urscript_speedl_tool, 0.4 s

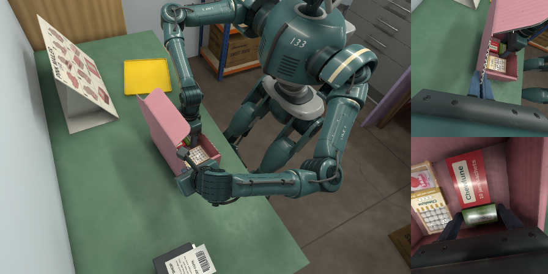R -17 804 622, -5 100 -4, -55 0 83, 80. L -7 657 383, -32 74 59, 84 -7 54, 3. Base. Camera 823, 6 79 61, 100 -7 0

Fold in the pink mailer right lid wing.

speedl(in_tool([0.007, 0.005, -0.138, 0.00, 0.00, 0.04]), a=5) # right
rq_move(82) # right
speedl(in_tool([0.000, 0.000, 0.000, 0.00, 0.00, 0.00]), a=5) # left
rq_move(246) # left
set_base([0.000, 0.000, 0.000])
